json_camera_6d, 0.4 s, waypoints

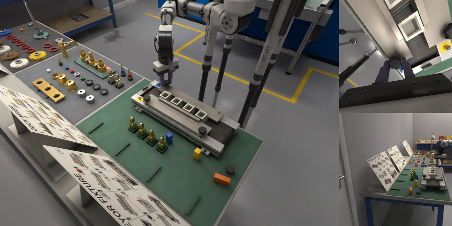R -16 -152 986, 0 68 73, -84 39 -36, 32. Base. Camera 715, 0 -69 -73
{"arm": {"position": [-0.016, -0.152, 0.986], "rotation": [0.535, 0.616, -0.578, -0.845, 0.391, -0.365], "gripper": 0.032}, "base": [0.000, 0.000, 0.000]}

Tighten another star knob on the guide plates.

{"arm": {"position": [-0.015, -0.150, 0.984], "rotation": [-0.312, 0.691, -0.652, -0.950, -0.229, 0.212], "gripper": 0.000}, "base": [0.000, 0.000, 0.000]}
